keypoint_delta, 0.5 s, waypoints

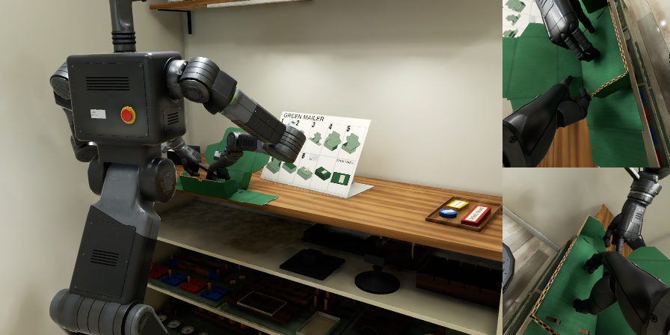R -134 530 1758, 5 99 10, -79 -2 62, 63, tips 14 7 124, 23 86 125, 7 84 125, -10 41 65, -22 39 58. L -263 517 1889, -12 93 34, -98 -17 11, 0, tips 37 -83 86, 17 -150 88, 5 -40 64, -9 -38 59, -21 -38 55. Base. Camera 1367, -1 25 97, 100 3 0

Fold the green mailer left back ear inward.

R501515498500499499508502493t501502500i500498500m500501500r500500500l500500500 L471468480473504457473507463t499500499i498498495m500500500r500500500l500500500 B500500500
